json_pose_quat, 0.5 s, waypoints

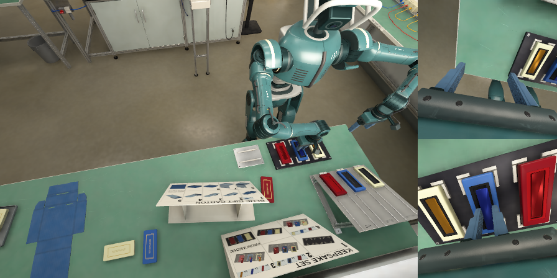R 358 -8 48, 1 0 -100, -2 -100 0, 19. L 354 265 166, 0 0 -100, 0 -100 0, 82. Base. Camera 690 -608 990, -46 10 -88, 21 98 1
{"right": {"position": [0.358, -0.008, 0.048], "rotation": [0.002, 1.000, -0.009, 0.003], "gripper": 0.019}, "left": {"position": [0.354, 0.265, 0.166], "rotation": [0.001, -1.000, 0.001, -0.002], "gripper": 0.082}, "base": [0.000, 0.000, 0.000]}

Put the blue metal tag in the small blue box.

{"right": {"position": [0.358, -0.006, 0.044], "rotation": [0.000, 1.000, -0.008, 0.002], "gripper": 0.009}}
